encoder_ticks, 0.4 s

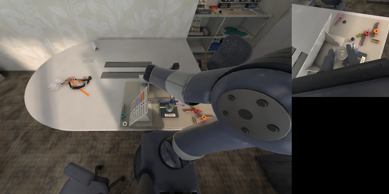R joints -25 7 113 -55 62 -73, 421 -8 380, 44 -60 -67, -80 -60 0, 32. Torso joints 545. Base. Head 0 56. Camera 11 153 818, 56 0 -83, 0 -100 0
1760,2127,3338,1418,2757,1222,32,545,0,0,2048,2047,2686

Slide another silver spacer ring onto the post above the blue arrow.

1842,2103,3392,1390,2704,1222,0,545,0,0,2048,2047,2686
